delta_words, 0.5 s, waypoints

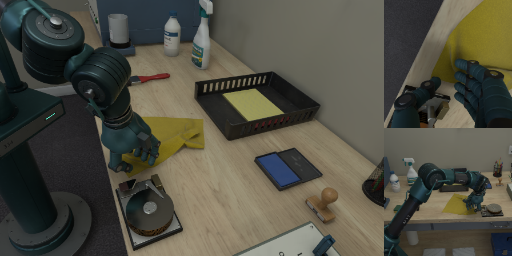R -99 447 424, 12 97 19, 54 -23 81, 22, tips 0 -22 144, 35 19 147, 12 19 146, -12 19 147, -35 19 146. Camera 483, 5 62 78, 100 -9 0

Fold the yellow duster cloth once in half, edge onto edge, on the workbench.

R right 2 down 19 away 1 tipnear 7 cw 2 tipleft 5 close 1t500500500i500499500m500500500r500500500l500500500
